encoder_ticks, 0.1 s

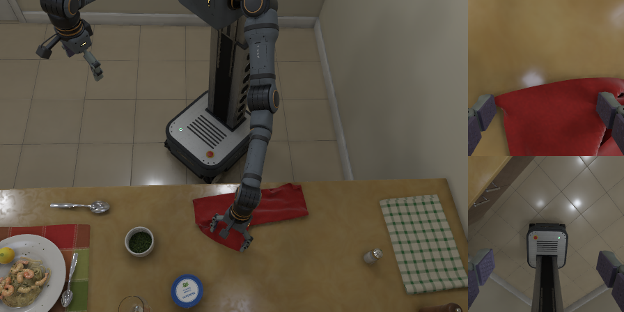R joints 106 -23 11 7 -116 25, 608 28 405, 0 0 -100, 0 -100 0, 106. L joints 42 40 38 36 -67 -24, 607 597 20, 37 6 -93, 14 -99 -1, 105. Torso joints 808. Camera 918 759 1295, -39 -24 -89, -66 75 8
3253,1787,2173,2125,733,2332,106,2529,2499,2483,2462,1282,1776,105,808

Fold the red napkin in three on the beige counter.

3253,1788,2172,2125,734,2332,106,2524,2507,2512,2465,1259,1788,105,808
